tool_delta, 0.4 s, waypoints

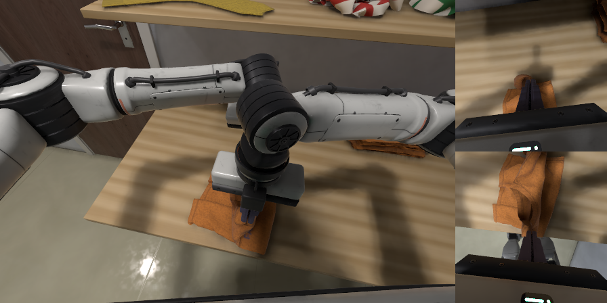R 43 397 146, -1 100 -4, 97 0 -22, 2. L 83 406 362, 13 93 36, 97 -5 -22, 2. Base. Head -3 52. Camera 1297, 0 78 62, 100 0 0

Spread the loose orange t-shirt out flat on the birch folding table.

R498481500500501493498 L498467497503501493498 B500500464
